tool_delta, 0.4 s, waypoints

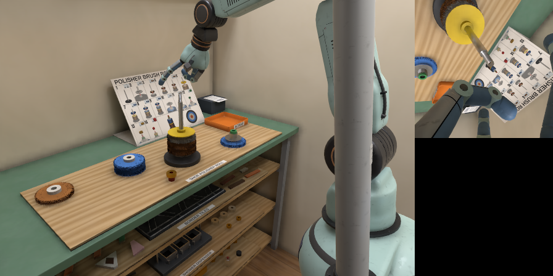R -72 236 991, -33 89 31, -65 -45 61, 115, tips 0 28 100, 73 42 146, -73 42 146. Base. Camera 535, 0 40 92, 100 0 0

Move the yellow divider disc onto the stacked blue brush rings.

R500483533500500500499t500499499i500500500m500500500 B500500500
